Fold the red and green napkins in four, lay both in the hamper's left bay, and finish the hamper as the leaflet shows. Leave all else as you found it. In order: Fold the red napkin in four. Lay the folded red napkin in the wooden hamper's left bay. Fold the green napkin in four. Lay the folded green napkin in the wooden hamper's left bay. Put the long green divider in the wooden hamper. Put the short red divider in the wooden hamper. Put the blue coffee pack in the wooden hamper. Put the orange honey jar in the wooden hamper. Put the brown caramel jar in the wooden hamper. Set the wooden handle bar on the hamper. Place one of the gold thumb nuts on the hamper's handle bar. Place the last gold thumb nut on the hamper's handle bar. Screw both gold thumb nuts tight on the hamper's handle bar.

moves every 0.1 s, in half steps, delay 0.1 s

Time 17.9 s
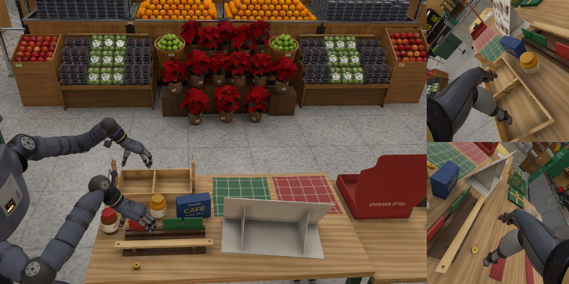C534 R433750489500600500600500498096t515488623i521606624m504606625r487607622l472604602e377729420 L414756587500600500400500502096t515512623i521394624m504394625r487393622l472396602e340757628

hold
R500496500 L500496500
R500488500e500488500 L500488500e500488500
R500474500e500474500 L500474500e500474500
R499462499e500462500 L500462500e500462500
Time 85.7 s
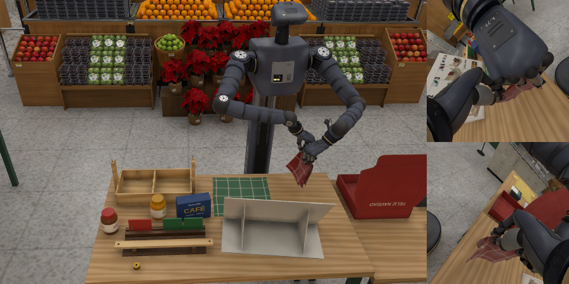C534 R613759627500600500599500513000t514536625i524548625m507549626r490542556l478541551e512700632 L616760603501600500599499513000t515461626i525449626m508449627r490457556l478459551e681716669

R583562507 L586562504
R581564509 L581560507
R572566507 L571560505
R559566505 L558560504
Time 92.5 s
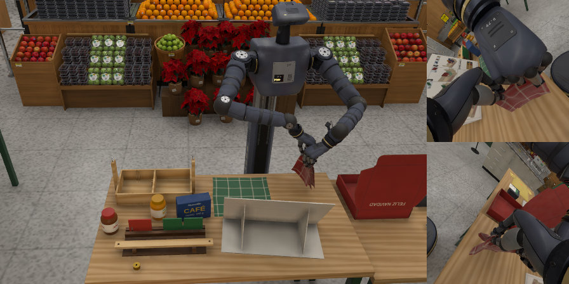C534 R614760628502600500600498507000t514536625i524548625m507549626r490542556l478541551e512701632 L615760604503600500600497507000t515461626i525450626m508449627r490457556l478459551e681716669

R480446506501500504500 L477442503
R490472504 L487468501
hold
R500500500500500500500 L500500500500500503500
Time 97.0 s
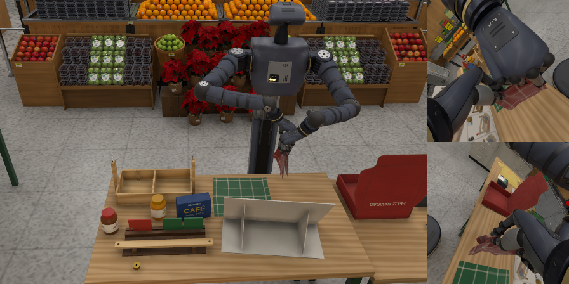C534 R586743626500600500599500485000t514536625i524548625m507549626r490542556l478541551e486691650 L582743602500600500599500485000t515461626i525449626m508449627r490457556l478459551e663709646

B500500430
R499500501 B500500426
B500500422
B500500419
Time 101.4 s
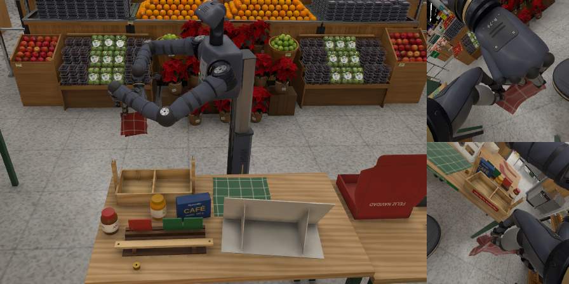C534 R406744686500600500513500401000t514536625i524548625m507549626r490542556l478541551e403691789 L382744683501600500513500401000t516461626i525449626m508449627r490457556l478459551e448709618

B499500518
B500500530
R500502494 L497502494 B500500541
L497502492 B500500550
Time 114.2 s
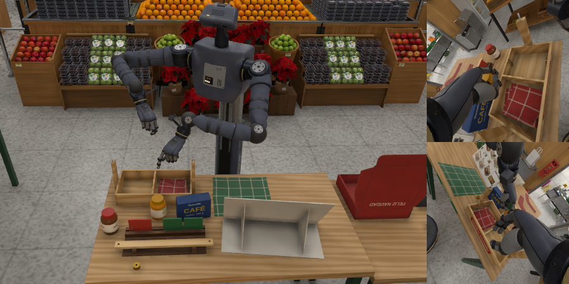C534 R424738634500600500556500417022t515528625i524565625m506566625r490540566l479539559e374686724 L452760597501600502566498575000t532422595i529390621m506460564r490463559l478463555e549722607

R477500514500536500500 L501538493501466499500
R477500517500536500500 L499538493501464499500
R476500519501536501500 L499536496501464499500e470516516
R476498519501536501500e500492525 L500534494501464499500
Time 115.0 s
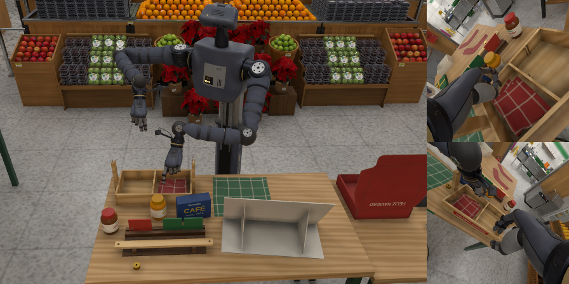C534 R415738641500600500506500400022t515528625i524565625m506566625r490540566l479539559e374684735 L452776594501600505521495598000t532422595i529390621m506460564r490463559l478463555e538730615

R489500511500520500500 L501558496
R494500506501512501500 L500550497
L500536497
L501518499
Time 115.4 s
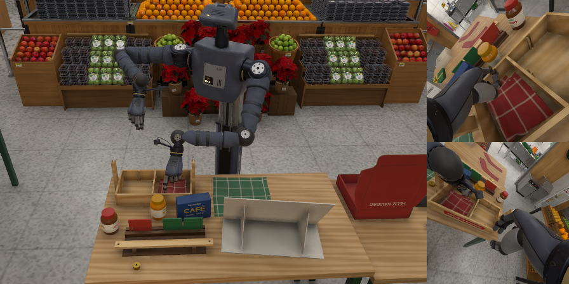C534 R412738643500600500490500401022t515528625i524565625m506566625r490540566l479539559e374684738 L452787593501600506516494599000t532422595i529390621m506460564r490463559l478463555e537734618

hold
hold
hold
L500500500500498500500
L500506500
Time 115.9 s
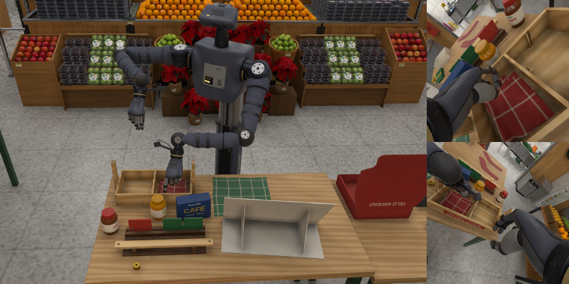C534 R412738643500600500489500401022t515528625i524565625m506566625r490540566l479539559e374684737 L452789593501600505516495598000t532422595i529390621m506460564r490463559l478463555e537735619

L501514501
L503524503
L504534504e499506504
L501536504
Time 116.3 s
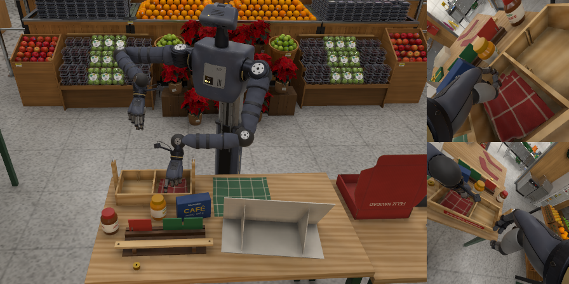C534 R412738643500600500490500401022t515528625i524565625m506566625r490540566l479539559e374684737 L452792593501600505515494599000t532422595i529390621m506460564r490463559l478463555e537736620

L501528501
L501520501
L501512501
L497506503
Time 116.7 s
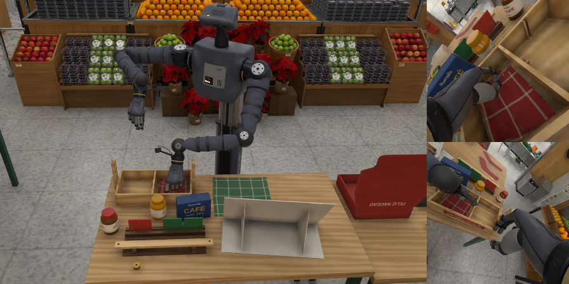C534 R412738643500600500490500401022t515528625i524565625m506566625r490540566l479539559e374684737 L453799594501600505515495599000t532422595i529390621m506460564r490463559l478463555e537737621

L494506503
L490504504
L486502506
L484502504
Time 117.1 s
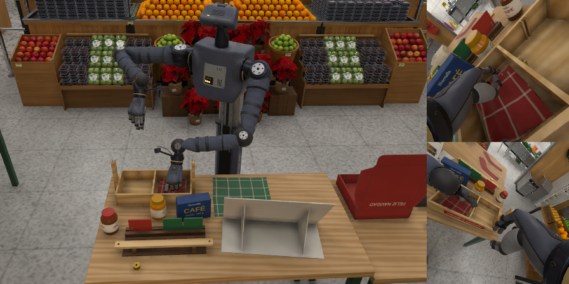C534 R412738643500600500490500401022t515528625i524565625m506566625r490540566l479539559e374684737 L452799594500600505515495599000t532422595i528389621m506460564r490463559l478463555e536737622

L484504504i501502501
L483504506i501503501
L484504507
L486504506i501504502
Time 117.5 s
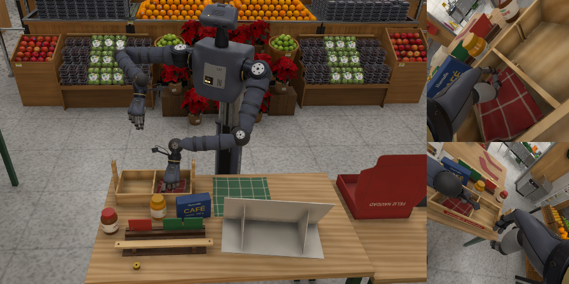C534 R412738643500600500490500401022t515528625i524565625m506566625r490540566l479539559e374684737 L448799595501600505515495599000t532422595i529388621m506460564r490463559l478463555e532737623

L487504504
L493504501
L497504500
Li501504501
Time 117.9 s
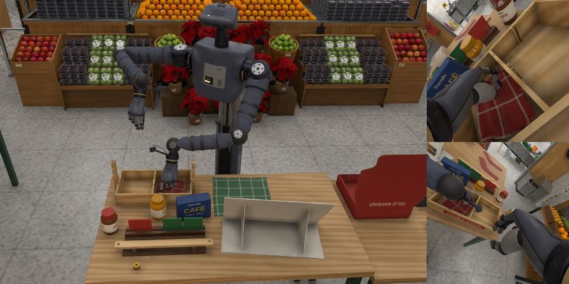C534 R412738643500600500490500401022t515528625i524565625m506566625r490540566l479539559e374684737 L446799596500600504515496599000t532422595i529389621m506460564r490463559l478463555e530737624

hold
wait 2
L500496503
L500484503
L501464501i500502501
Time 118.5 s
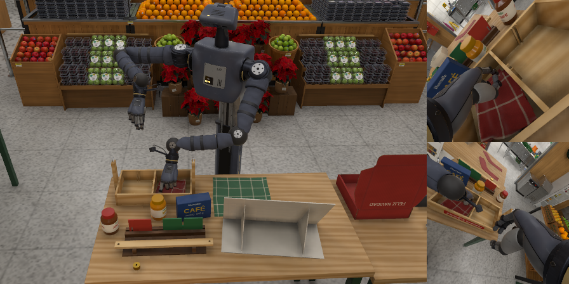C534 R412738643500600500490500401022t515528625i524565625m506566625r490540566l479539559e374684737 L446799596500600504515496599000t532422595i529391622m506460564r490463559l478463555e530737624

L501442501i499498500e507482479
L506424503i499497499
L510412504
L511406506500504500500
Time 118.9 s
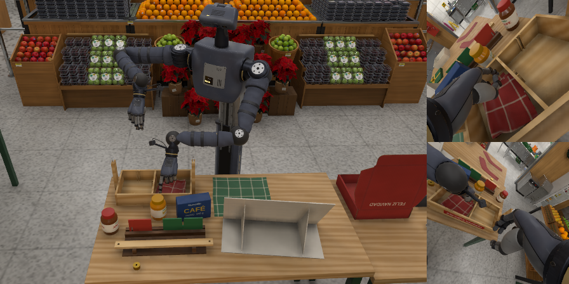C534 R412738643500600500490500401022t515528625i524565625m506566625r490540566l479539559e374684737 L446788596501600505516495599000t532422595i529391622m506460564r490463559l478463555e531734620

L510404507499508499500
L510406507499518499500e513466467
L509412506497528500500e521462465
L506416506497534500500e521464467
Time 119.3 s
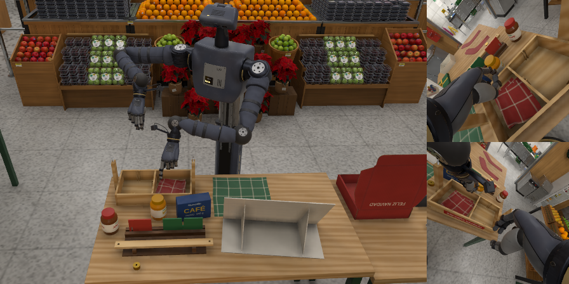C534 R412738643500600500490500401022t515528625i524565625m506566625r490540566l479539559e374684737 L448767598501600504522496597000t532422595i529390621m506460564r490463559l478463555e534729614

L504418507497534500500e518466470
L506418506499534501500
L504422504499534501500
L506436503499526501500
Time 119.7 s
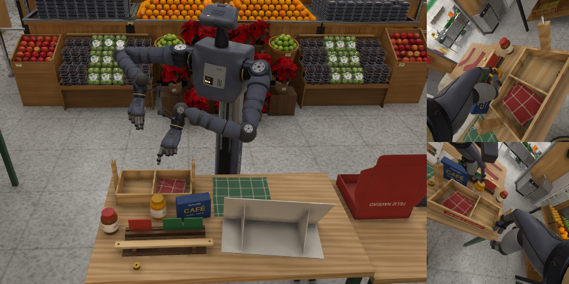C534 R412738643500600500490500401022t515528625i524565625m506566625r490540566l479539559e374684737 L450749599501600501546499589000t532422595i529390621m506460564r490463559l478463555e538721608

L506454503499518501500
L503476500500510500500
L500492500500504500500
hold
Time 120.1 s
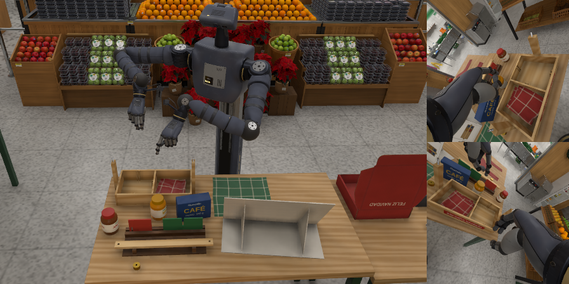C534 R412738643500600500490500401022t515528625i524565625m506566625r490540566l479539559e374684737 L451739599500600500559500581000t532422595i529390621m506460564r490463559l478463555e541717605

hold
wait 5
Lt500502502
Lt499515515i499501501m499503511
Lt494544530i497504503m499490541r500500501
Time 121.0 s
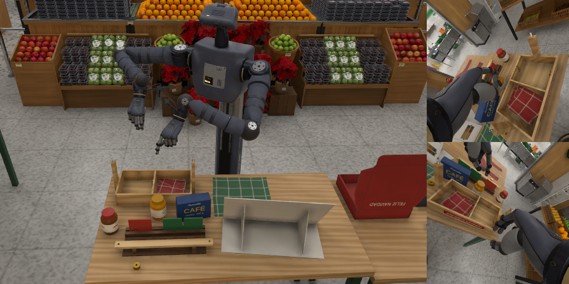C534 R412738643500600500490500401022t515528625i524565625m506566625r490540566l479539559e374684737 L450739599500600500559500581000t532423596i529390621m506460564r490463559l478463555e541717605

Lt489570529i496503503m500459558r500498505l501499501
Lt487572515i496505503m501435548r500499505l501498504
Lt488545502i498502501m501443522l501499504
Lt492526496m501469503r500500502
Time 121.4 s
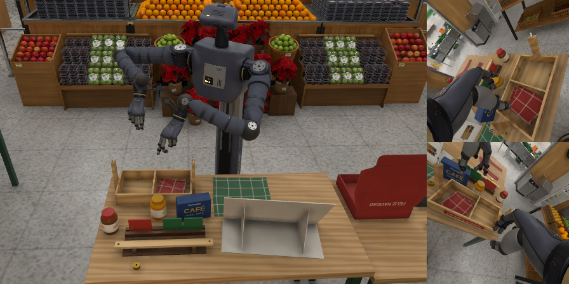C534 R412738643500600500490500401022t515528625i524565625m506566625r490540566l479539559e374684737 L451739599500600500559500581075t521494627i524395624m506414626r490461563l478462557e541717605

Lt496512497m500488499r500499501
Lr500499501l500499501
Lr500499501
Lr500499501 B500500503
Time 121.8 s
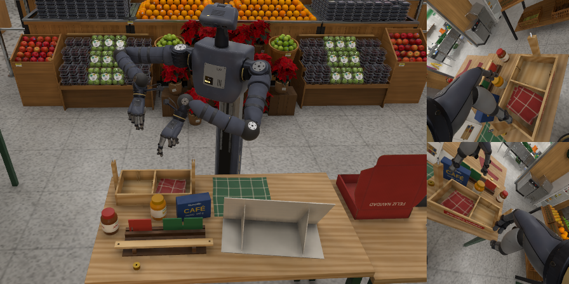C534 R412738643500600500490500401022t515528625i524565625m506566625r490540566l479539559e374684737 L451739599500600500559500581096t515511623i524394624m506394625r490461565l478461559e541717605

Lr500499501 B500500511
Ll501500500 B500500522
B500500534
B500500546
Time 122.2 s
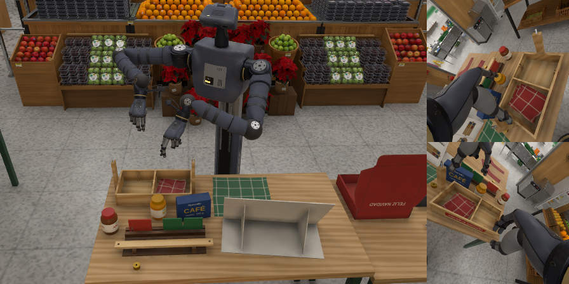C534 R415738639500600500494500400022t515528625i524565625m506566625r490540566l479539559e373684733 L455739597500600500555500583096t515512623i524394624m506394625r490460566l479461560e544717605

R504498496 L504500499 B500500556
L504500499 B500500563
B500500569
B500500575
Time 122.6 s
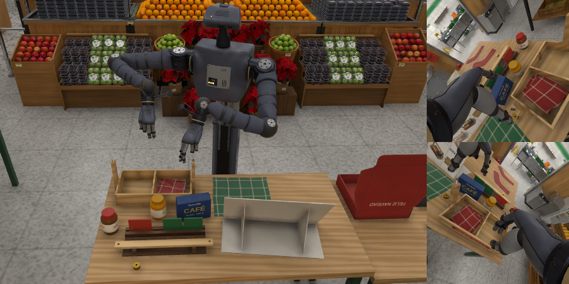C534 R430738623500600500511500401022t515528625i524565625m506566625r490540566l479539559e373684710 L477739589500600500540500592096t515512623i524394624m506394625r490460566l479461560e562717612

B500500578
R503500500 L503500500 B500500580
B500500579
B500500577
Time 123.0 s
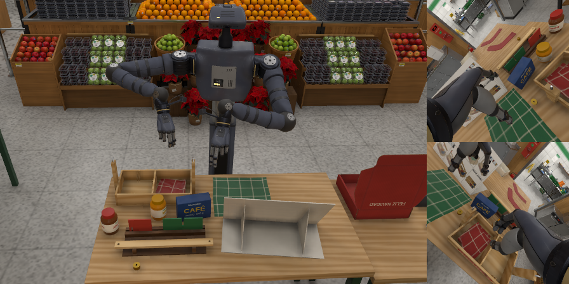C534 R455738606500600500534500406022t515528625i524565625m506566625r490540566l479539559e378684678 L508739584500600500518500598096t515512623i524394624m506394625r490460566l479461560e585717625

B500500572
L499498501 B500500567
B500500559
R499500501 B500500550
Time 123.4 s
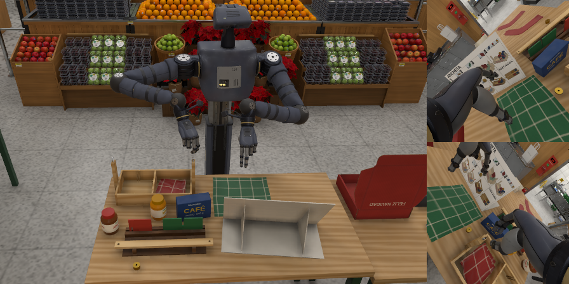C534 R479738596500600500553500415022t515528625i524565625m506566625r490540566l479539559e390684650 L537739585500600500497500600096t515512623i524394624m506394625r490460566l479461560e603717643

B500500540
R496500501 L497500500 B500500529
B500500518
R496500501 L494500500
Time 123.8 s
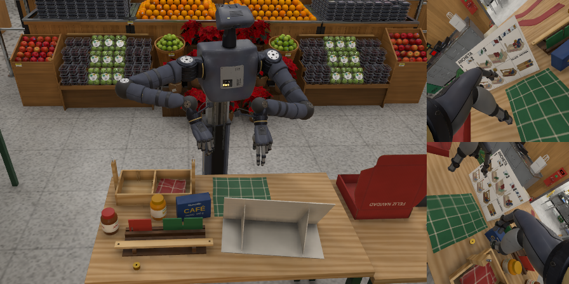C534 R493738593500600500562500421022t515528625i524565625m506566625r490540566l479539559e399684635 L551739589500600500486500599096t515512623i524394624m506394625r490460566l479461560e612717655

hold
hold
hold
hold
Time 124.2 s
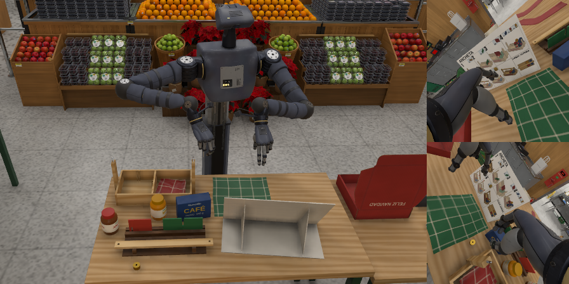C534 R493738593500600500562500422022t515528625i524565625m506566625r490540566l479539559e400684634 L551739589500600500485500599096t515512623i524394624m506394625r490460566l479461560e612717656

R508512500500506500500t500498500i500502500m500502500 L506514503t500499501i500502501m500502500
R516528498500516500500t500490500i500510500m500510500 L511528506500502500500t500490501i500510501m500510500
R523546500500524500500 L521546507500504500500t500487501i500512501m500512500
R528560500500530500500 L530556507500506500500t500486501i500512500m500512500
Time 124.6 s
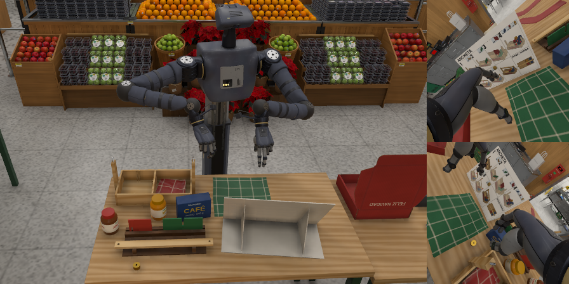C534 R495742593500600500556500417032t515523625i524570625m506571625r490540566l479539559e402686632 L552743590500600500486500599093t515508624i524401626m506399625r490460566l479461560e613718657

R530566501500532500500 L533564510500506500500i500510500m500512500
R528568500499534501500 L533566513500506500500i500512500m500512500
R528566497499534501500 L533566513500506500500t500498498i500512500m500512500
R528566497500534500500e558546467 L533566510500506500500t500491500i500511500m500512500
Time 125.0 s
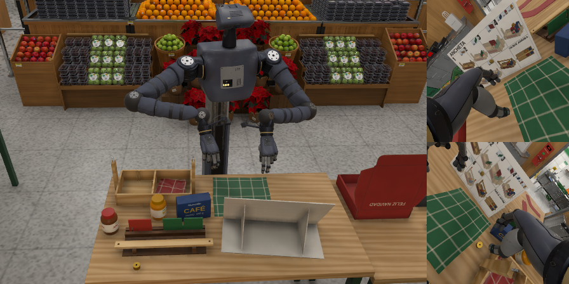C534 R501756592500600500534500406042t515519625i524575625m506575625r490540566l479539559e411695624 L559757592500600500491500600066t515496625i524415626m506415625r490460566l479461560e618723665

R528566497500534500500 L530564510500506500500t500489500i500505500m501505500
R528562497500532500500 L528560508499504501500t500489500i500504500m501505500e520510531
R523552497499526501500 L524550507499504501500t500500499m500502500
R514538497499520501500 L517538506t500496499i499506499m500506499r500500499l500500499
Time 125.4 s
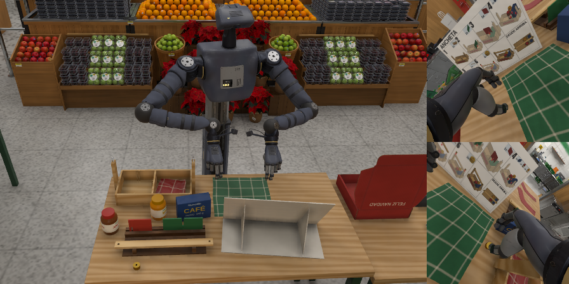C534 R507769592500600501511501401042t515518625i524575625m506575625r490540566l479539559e423705619 L566770593500600500495500600046t515485625i524423626m507423625r490460566l479461560e623727673

R507520499 L507518504500502500500t500501500i500501500m500501500r500500501l500501500
L501504501t500494500i500502500m500502500r500500499l500500499
R499500501 Lt500497500i500498500m500498500r500500501l500500501
hold
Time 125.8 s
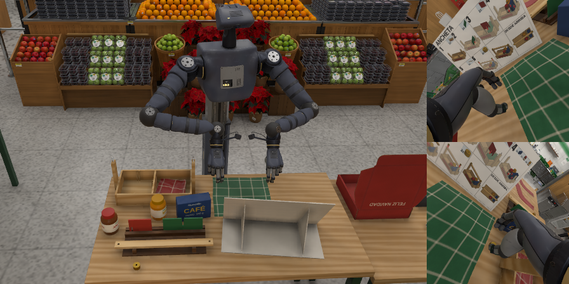C534 R508773591500600500504500400042t515518625i524575625m506575625r490540566l479539559e428710617 L567774594500600500496500600042t515483624i524426625m506426625r490460565l479461559e624728676

R501504501 L500504500
R501518501 L500518500
R501538501 L500538500
R499562499e507522507 L497560500l500500499
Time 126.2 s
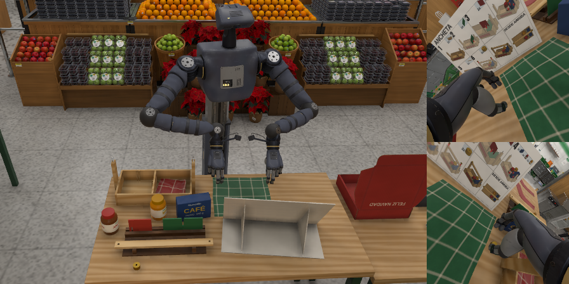C534 R509776592499600500505500400042t515518625i524575625m506575625r490540566l479539559e428710618 L567776594500600500496500600041t516481624i523425625m506425625r490460566l479461560e624728676

R499580499e511528508 L496578501
R497586500e514534511 L496584501
R497578500e511532511 L499578501
R499556499e510524510 L499558501
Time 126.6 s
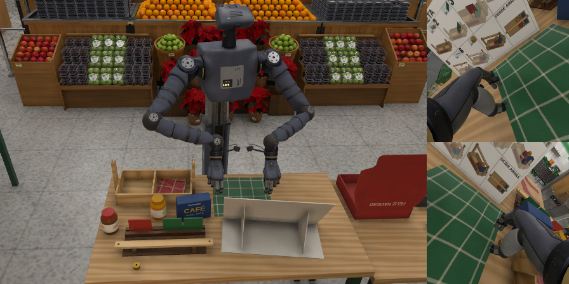C534 R508793591499600500505500400042t515518625i524575625m506575625r490540566l479539559e430716620 L567792594500600500496500600041t516481624i523425625m506425625r490460566l479461559e620734678

R499536501e507516507 L497538503
R500522503e506510503 L500522500
R501514501 L500516500
hold
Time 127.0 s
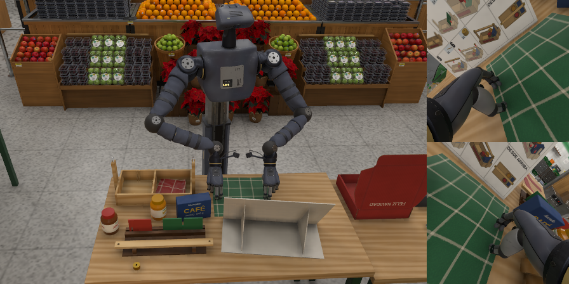C534 R508800591499600500505500400042t515518625i524575625m506575625r490540566l479539559e432720621 L566800594500600500496500600041t515481624i523425625m506425625r490460566l479461559e618737679

R500504500
L500504500t500500501
Rt501500500 Lm500500501
Rt501505500i500496500m500496500 Lt500497501i500503501m500503501
Rt501506500 Lt500495500i500504500m500504500
Ri500496500m500495500 Lt500494500i500504500m500505500
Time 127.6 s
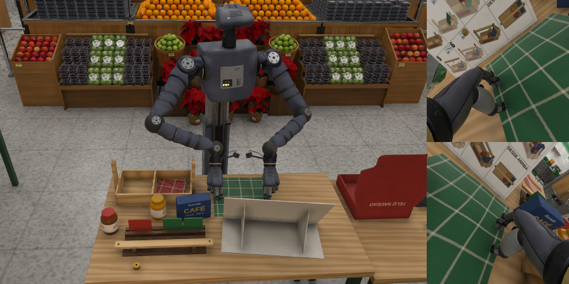C534 R508800592500600500505500400037t514520625i524572625m506573625r490540566l479539559e433721621 L566800594500600500496500600039t515481625i523427626m506427626r490460566l479461559e617737679

Rt501505500i500496500m500495500 Lt500494500i500506500m500505500
R501504499t500505500i500496500 L500504500t500494500m500505500
Rt500505500i500496500m500495500 L499504499t500494500i500505500m500505500
R501504496t501506500i500496500m500495500 L497504500t500493500i500506500m500505500
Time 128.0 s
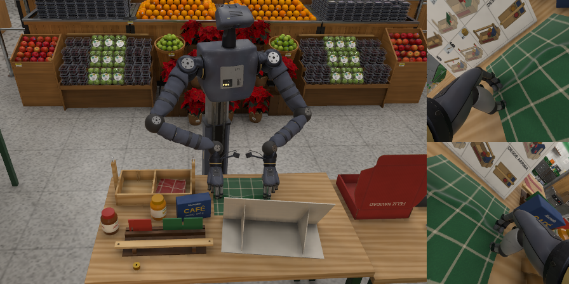C534 R509800592500600500505500400030t514523625i524568625m506568625r490540566l479539559e433721621 L566800594500600500496500600029t514476625i523432626m506432625r490460566l479461559e617737679

R501502496t501506500i500496500 L497504500t501493500i500506500m500505500
R501502499t501507499i500496500m500495500 L496504499t501493499i500505500m500505500
R501502499t501506499i500496500m500495500 Lt501492499i500506500m500506500
R501502499t500505500i500495500 Li500506500m500505500
